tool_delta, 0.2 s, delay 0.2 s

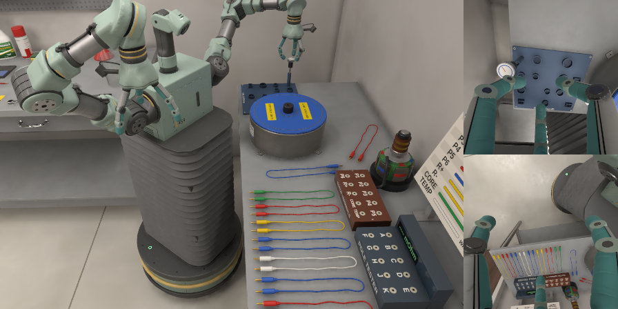R -229 474 760, 0 100 0, 63 0 78, 142, tips 0 -82 147, 71 41 147, -71 41 147. L 256 662 1538, 1 100 -2, 60 -2 -80, 54, tips 0 35 147, 30 -17 146, -30 -17 147. Base. Camera 1707, -2 63 78, 100 2 0

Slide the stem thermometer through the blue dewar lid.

R500500500i500500500 L547457508501501498501t500500500i501499501m499500500 B500500500
